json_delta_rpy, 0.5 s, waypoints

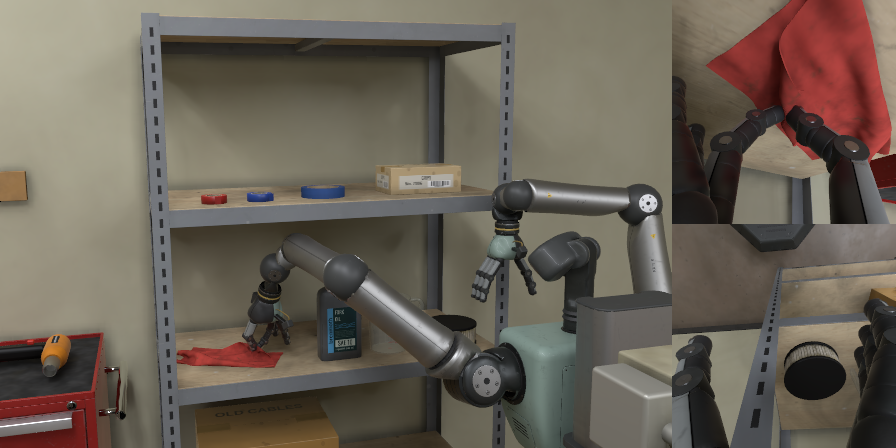R 303 36 189, 0 0 -100, 0 100 0, 126, tips 0 -75 145, 23 74 147, 0 74 147, -23 74 147. L 541 627 38, 33 16 -93, -48 88 -2, 0, tips 0 10 146, 23 -85 142, 0 -6 148, -23 -81 144. Camera -1202 902 623, 95 -27 -15, -27 -96 -1

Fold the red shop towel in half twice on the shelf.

{"right": {"position": {"x": -0.1, "y": -0.7, "z": 0.2}, "rotation": {"roll": 0.1, "pitch": -0.1, "yaw": 0.0}}, "left": {"position": {"x": -15.4, "y": -4.1, "z": 18.0}, "rotation": {"roll": 2.6, "pitch": -5.5, "yaw": -3.4}, "thumb": {"thumb_x": 0.0, "thumb_y": -28.8, "thumb_z": -17.6}, "index": {"index_x": 0.0, "index_y": 5.1, "index_z": 2.5}, "middle": {"middle_x": 0.0, "middle_y": 41.4, "middle_z": -30.3}, "ring": {"ring_x": 0.0, "ring_y": 2.6, "ring_z": 0.9}}}
